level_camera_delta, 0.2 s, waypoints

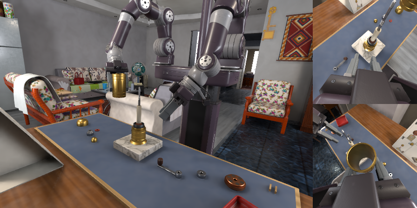R -154 107 676, 25 71 -66, -94 0 -35, 55. L 35 175 553, -61 79 4, 6 0 100, 36. Base. Camera 344, 1 25 97, 100 -5 0

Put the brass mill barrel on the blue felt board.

R492560510500499501494 L475496519502505513500 B500500500
